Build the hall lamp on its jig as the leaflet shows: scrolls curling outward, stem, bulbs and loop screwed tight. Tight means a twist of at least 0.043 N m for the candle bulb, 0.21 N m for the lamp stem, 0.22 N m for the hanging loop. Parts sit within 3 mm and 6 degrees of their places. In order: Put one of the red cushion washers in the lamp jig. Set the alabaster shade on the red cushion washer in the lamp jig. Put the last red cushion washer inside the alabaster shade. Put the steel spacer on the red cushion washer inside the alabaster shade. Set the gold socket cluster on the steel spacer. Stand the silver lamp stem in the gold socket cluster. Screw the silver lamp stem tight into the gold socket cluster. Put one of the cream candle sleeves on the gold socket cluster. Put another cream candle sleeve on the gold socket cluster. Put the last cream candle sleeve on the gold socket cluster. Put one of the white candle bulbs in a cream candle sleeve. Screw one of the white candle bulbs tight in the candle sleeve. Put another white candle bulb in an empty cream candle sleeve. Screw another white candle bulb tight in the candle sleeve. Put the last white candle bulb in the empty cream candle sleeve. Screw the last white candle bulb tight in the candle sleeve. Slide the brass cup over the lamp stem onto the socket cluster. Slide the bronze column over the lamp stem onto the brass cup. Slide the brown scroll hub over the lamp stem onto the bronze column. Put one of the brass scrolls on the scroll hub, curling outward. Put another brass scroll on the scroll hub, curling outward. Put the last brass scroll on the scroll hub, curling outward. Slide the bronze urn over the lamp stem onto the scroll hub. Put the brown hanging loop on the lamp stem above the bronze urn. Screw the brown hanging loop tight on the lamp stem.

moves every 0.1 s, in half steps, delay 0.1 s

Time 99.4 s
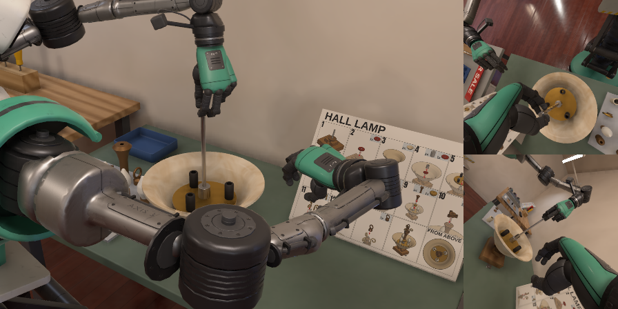C528 R534626453490581557438450560028t515525624i524568625m506569625r490540566l479539560e499588356 L486605501478590536453457578007t518463624i524440625m505442624r490457556l478458551e408564519

L503498507500380500500e478472508
L502500509500380500500t500500499m501502499e477470506
L501500507502382499500t500501500m501502499e478468502
L499500508502382499500m500502499
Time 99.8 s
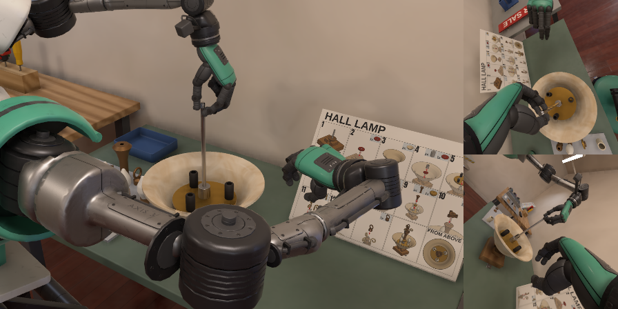C528 R534626453490581557438450560028t515525624i524568625m506569625r490540566l479539560e499588356 L486605501458590506411457514006t518463623i524441625m506441624r490457556l478458551e403559521

L498500507500382500500m500503499e488468492
L497500505500382500500
L497500505502382499500e496468483
L495498504500382500500m499501500
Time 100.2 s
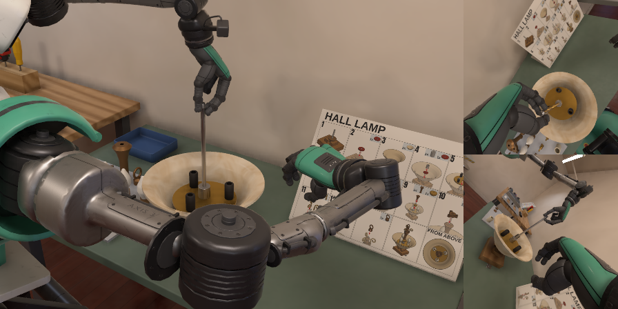C528 R534626453490581557438450560028t515525624i524568625m506569625r490540566l479539560e499588356 L486605501468591472432457440006t518464624i524440625m506444624r490457556l478458551e400552520

L494498502500382500500t500499500e502476477
L493500501500386500500
L494498499501408502500i499501500m500499501e508482475
L496498501501434502500
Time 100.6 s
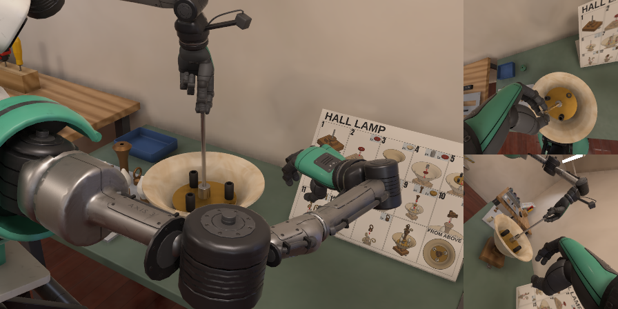C528 R534626453490581557438450560028t515525624i524568625m506569625r490540566l479539560e499588356 L485605501500591458499458409006t518463624i524440625m505444624r490457556l478458551e401547516

L498500501500464500500m500499500
L498500501
hold
Li500500499
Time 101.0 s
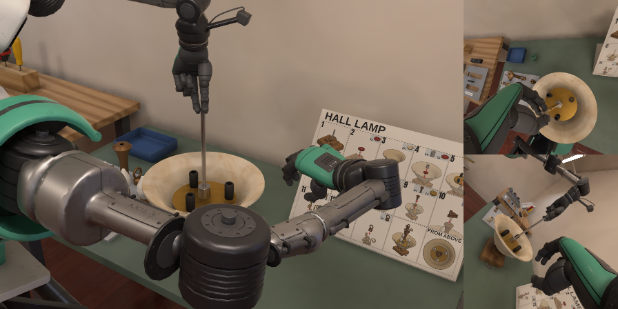C528 R534626453490581557438450560028t515525624i524568625m506569625r490540566l479539560e499588356 L486605501510591459520458412007t518464624i523441625m505443624r490457556l478458551e402546514

Lt497501500i501499500m501500501r500503510l501503509
L500498500500504500500m501502501
L500498500500508500500i501498500
L500498500500512500500i500499500m500504500
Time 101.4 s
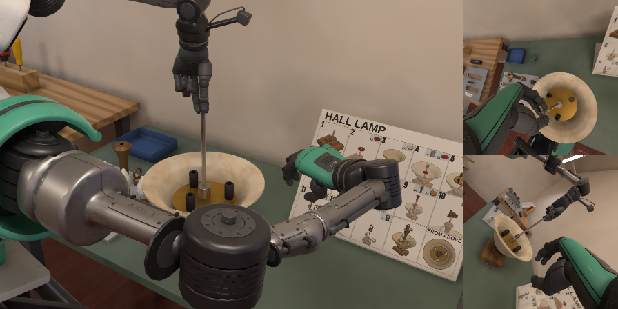C528 R534626453490581557438450560028t515525624i524568625m506569625r490540566l479539560e499588356 L486605501509591459518458411008t516465624i524440625m506444625r490460565l479461559e402546514

L500498500500514500500m500505500
L502498499500518500500i500499500
L502500499500524500500t500496499i500501500m500500499
L502500499500536500500t500491498i499503499m500502498r500499498l500500498
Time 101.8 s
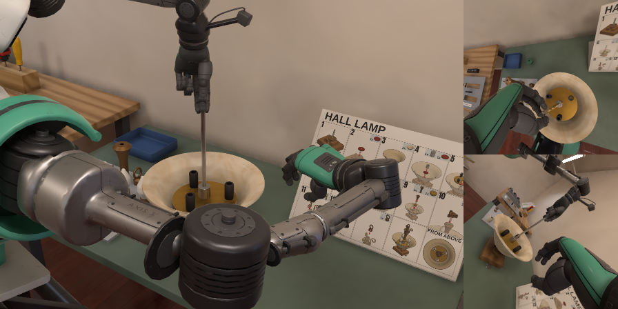C528 R534626454490581557438450560028t515525624i524568625m506569625r490540566l479539560e499588356 L486605501503591458507458410007t515465624i524439625m506447626r490460566l479461560e401546514

L503498497500552500500t500492498r500500497e497502505
L506498498500578500500l501500497
L506498498500600500500t500494498i500503499m500503498r500500497
L506500498499610498500t500493498i500504499m500504498r500500497l501499497e495522522
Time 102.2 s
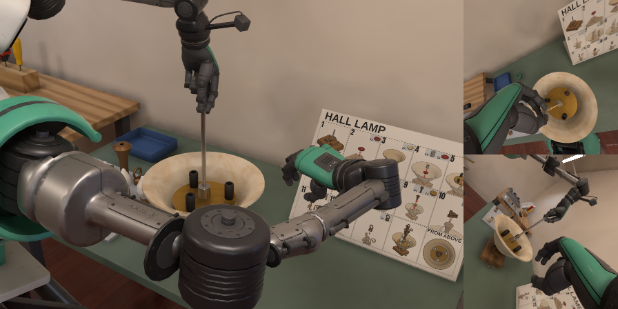C528 R534626453490581557438450560028t515525624i524568625m506569625r490540566l479539560e499588356 L486605501483591461465458416003t516461624i523440625m506447625r490460563l479461557e401548516

L505500496499612498500t499493497
L505498496500612500500t499491497i499505499r500500497l500500498
L503500495500612500500t499490496i499506498m500503498l500500498e507530512
L502500493499612498500t498489496i499507498m499503498r500499497l500500498
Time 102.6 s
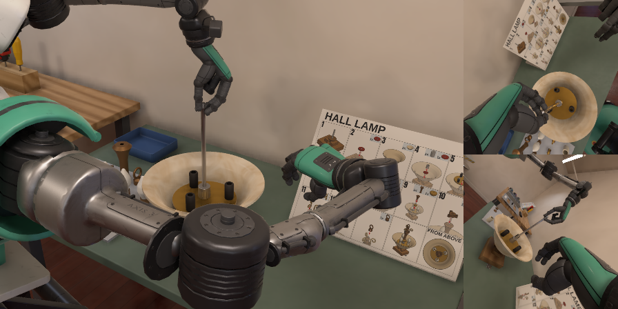C528 R534626453490581557438450560028t515525624i524568625m506569625r490540566l479539560e499588356 L485605501460590486415457469000t517460623i524441625m506449624r490460560l479461554e401554521

L501500492499612498500l500499498
L499500493500612500500m500503499l500499498e514526499
L498500491500612500500t499489496i499505499m500504499r499499499
L498500491500612500500
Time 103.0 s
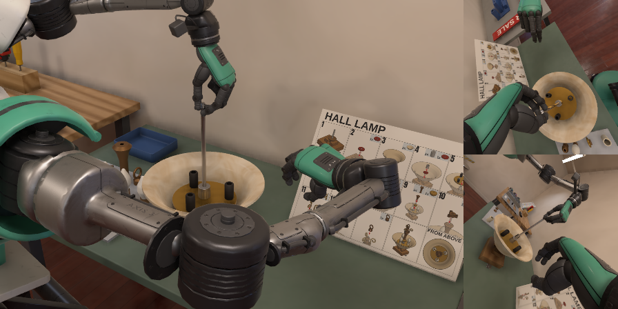C528 R534626454490581557438450560028t515525624i524568625m506569625r490540566l479539560e499588356 L485605501463591520419458542000t517459623i524442624m506450624r490459557l479460552e404560522

L497500493498612501500e520520486
L495500494501612502500t499489496m500503498r500499499l500499499e522514482
L493500495501612502500e520512484
L493500495501612502500t498488496i498506498m500504498r500498499e519512485
